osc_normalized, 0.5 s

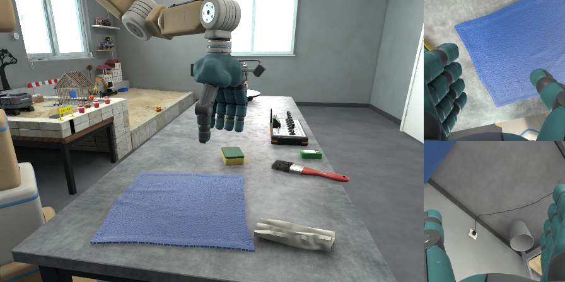R 662 -241 267, 0 0 -100, 0 100 0, 156, tips 0 -96 181, 43 93 184, 14 93 184, -14 93 184, -43 93 184. L 447 543 177, 1 -5 -100, 52 -85 5, 103, tips 0 69 181, 43 -60 184, 14 -60 184, -14 -60 184, -43 -60 184. Camera 1003 144 368, -78 54 -32, 57 82 0

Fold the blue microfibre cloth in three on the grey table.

[0.000, 0.000, 0.000, 0.000, 0.000, 0.000, -1.00, 0.000, 0.000, 0.000, 0.000, 0.000, 0.000, 0.000, 0.000, 0.000, 0.000, 0.000, 0.000, 0.000, 0.000, 0.000, -0.050, 0.451, -0.413, 0.032, 0.033, 0.486, 0.16, 0.000, -0.079, 0.000, 0.000, 0.108, 0.000, 0.000, 0.108, 0.000, 0.000, 0.108, 0.000, 0.000, 0.108, 0.000]
